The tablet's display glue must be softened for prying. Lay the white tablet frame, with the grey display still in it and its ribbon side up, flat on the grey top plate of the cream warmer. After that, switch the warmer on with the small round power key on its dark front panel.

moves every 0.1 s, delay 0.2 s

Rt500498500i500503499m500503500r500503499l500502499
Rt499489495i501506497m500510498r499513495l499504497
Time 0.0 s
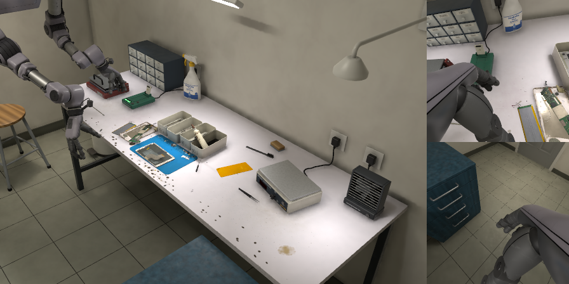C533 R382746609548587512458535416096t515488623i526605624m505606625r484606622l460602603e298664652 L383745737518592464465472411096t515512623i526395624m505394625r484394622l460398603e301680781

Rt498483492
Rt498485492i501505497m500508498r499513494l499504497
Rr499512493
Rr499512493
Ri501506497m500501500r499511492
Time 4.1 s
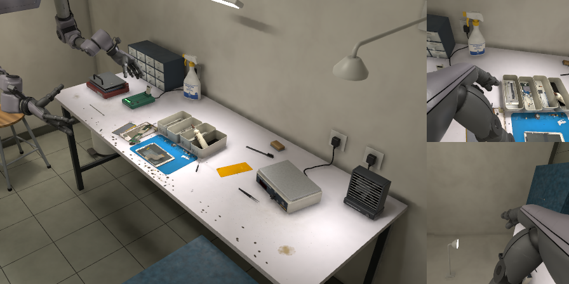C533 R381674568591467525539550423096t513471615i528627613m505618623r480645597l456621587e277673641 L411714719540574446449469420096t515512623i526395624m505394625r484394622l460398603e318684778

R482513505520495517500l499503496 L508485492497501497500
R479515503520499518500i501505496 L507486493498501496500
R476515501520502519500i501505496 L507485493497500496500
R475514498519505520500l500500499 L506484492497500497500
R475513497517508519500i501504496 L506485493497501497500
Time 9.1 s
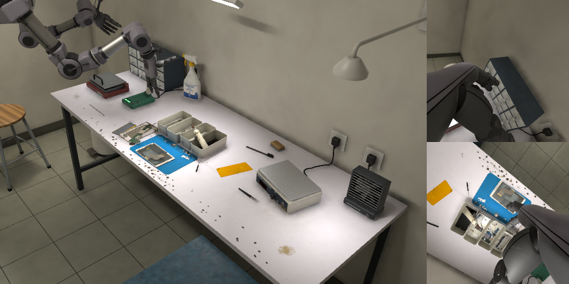C533 R458693673565548558463588469096t513471615i530643597m505618623r480645597l455624583e360677653 L373687817583555513537465414096t515512623i526395624m505394625r484394622l460398603e273686764

hold
R500502500l500500501 L500502500
R500506500e500506500 L500506500e500506500
R500511500l500499501e500512500 L500511500e500512500
R500517500l500498502e501518500 L500517500e501518501
R500521500e500521500 L500521500e500520500
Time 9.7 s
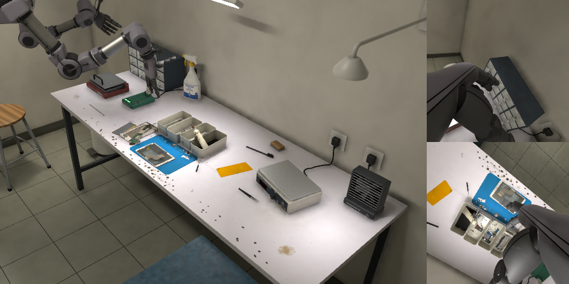C533 R458695673565548558463588469096t513471615i530643597m505618623r480645597l455624583e360679653 L373689817582555513537465414096t515512623i526395624m505394625r484394622l460398603e273689764

R500526500e499523500 L500526500e498522499
R500527500e498523500 L500527500e498522498
R500524500e499522500 L500524500e499521499
R500522500e499521500 L500522500e499521500
R500520500e500521500 L500520500e500521500
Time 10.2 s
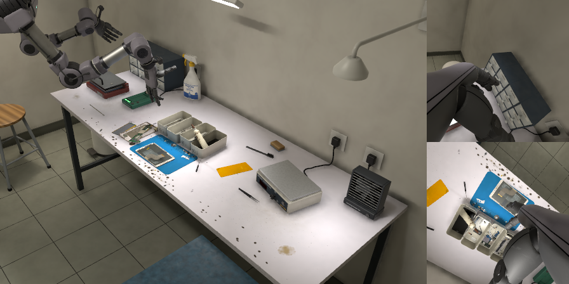C533 R458708673565548558463588469096t513471615i530643597m505618623r480645597l456622585e359690653 L373702817583555513537465414096t515512623i526395624m505394625r484394622l460398603e272699764

R500522500e500522500 L500522500e500522500
R500521500e500522500 L500521500e500521500
R500521500e500522500 L500521500e500521500
R499521500e500522500 L500521500e500521500
R500520500e500522500 L500520500e500522501
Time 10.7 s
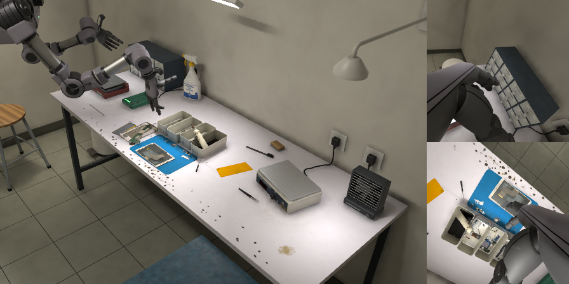C533 R458718673565548558463588469096t513471615i530643597m505618623r480645597l456622585e359701653 L373712817583555513537465414096t515512623i526395624m505394625r484394622l460398603e272710764

R500521500e500522500 L500521500e500522501
R500522500e500522500 L500522500e500522500
R500523500e500522500 L500523500e500522500
R500522500e500522500 L499522500e500522500
R500521500e500522500 L500521500e500522500
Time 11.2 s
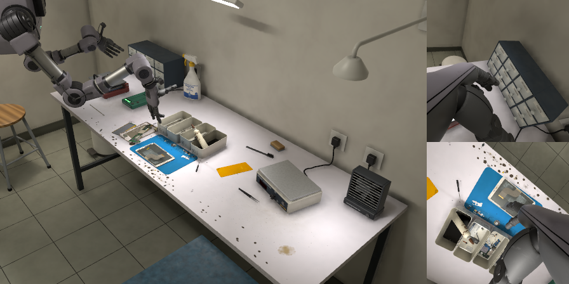C533 R458729673565548558463588469096t513471615i530643597m505618623r480645597l456622585e359713653 L373724817583555513537465414096t515512623i526395624m505394625r484394622l460398603e272722764

R500522500e500522500 L500522500e500522500
R500522500e500522500 L500522500e500522500
R500519500e501522500 L500520500e501522501
R500514500e502520500 L500514500e503521502
R500508500e502513500 L500508500e502514501
